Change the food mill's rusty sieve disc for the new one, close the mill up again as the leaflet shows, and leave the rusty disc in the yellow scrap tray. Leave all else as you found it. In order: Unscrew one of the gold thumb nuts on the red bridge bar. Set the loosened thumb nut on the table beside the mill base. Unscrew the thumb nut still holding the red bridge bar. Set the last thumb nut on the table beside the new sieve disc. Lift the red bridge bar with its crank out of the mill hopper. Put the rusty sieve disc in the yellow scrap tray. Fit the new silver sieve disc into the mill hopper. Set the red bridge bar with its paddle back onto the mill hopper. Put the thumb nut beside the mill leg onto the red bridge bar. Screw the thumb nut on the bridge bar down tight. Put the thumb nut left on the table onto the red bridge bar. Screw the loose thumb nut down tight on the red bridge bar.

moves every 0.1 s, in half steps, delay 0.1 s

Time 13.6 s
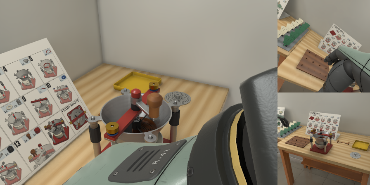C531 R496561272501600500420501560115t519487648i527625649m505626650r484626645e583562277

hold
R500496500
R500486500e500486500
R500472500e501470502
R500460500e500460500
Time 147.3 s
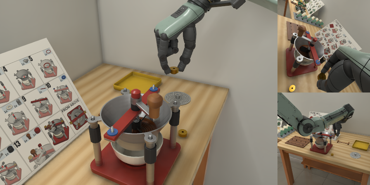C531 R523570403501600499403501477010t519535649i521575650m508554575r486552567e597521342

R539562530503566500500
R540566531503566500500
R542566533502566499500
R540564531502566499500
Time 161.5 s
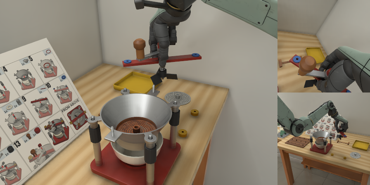C531 R514569413500600499485501599020t519533648i531572650m508573650r486552567e587524328

R506570519501510502500
R504570517501510502500
R506570510
R504572502502504499500
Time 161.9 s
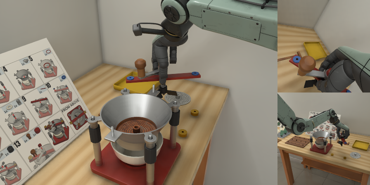C531 R515585417500600498494502600020t519533648i531572650m508573650r486552567e585522330

R502570499
R497564497501500502500
R500550497
R500532497
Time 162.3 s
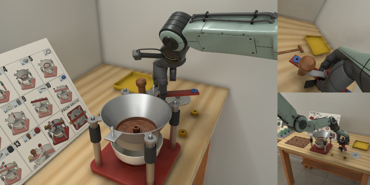C531 R516600418501600499496501600020t519533648i531572650m508573650r486552567e583519333

R499514498
Rt501521494i498488496m500491497
hold
hold
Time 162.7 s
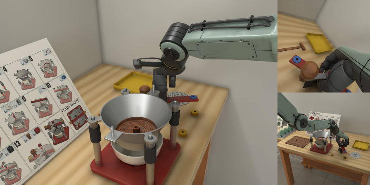C531 R516604418500600499496501600018t519535648i531571649m508572649r486552567e582518334

hold
R502506499500498500500t502516496i498491497m499493497
Rt501506499i499497499m500497499
Rt500501500i500501500m500501500
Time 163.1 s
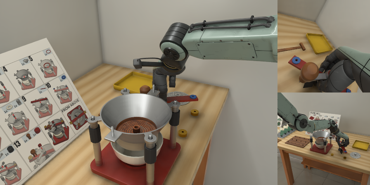C531 R516604418500600500496500600020t518533648i531571650m509573650r486552567e582518334

R502500499t500501500
R502478499t500501500m500501500
R503452500t500500499i500500499
R502432499t500499499i500502499m500502499
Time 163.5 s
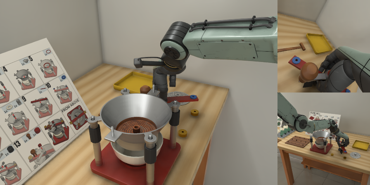C531 R516602418500600499495501600024t518531649i531573650m509575650r486552567e583519333

R500426497t501494499i500509500m500508499r500498504
R498422494499496498500t501491500i500513501m500512500r500497507
R493422485499490498500t501490501i500514501m499513501r500498509
R481430456499474498500t501494501r500499507
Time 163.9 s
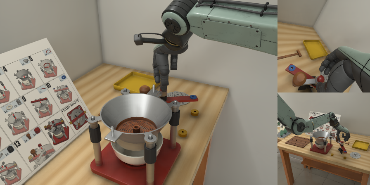C531 R516586417500600500494500600036t519526648i531581650m509582649r486550571e586522330

R467436425499456498500t501498500r500500505
R461442406500446500500t500502500
R459450398500444500500t500502500r500500502
R458474393497440500500
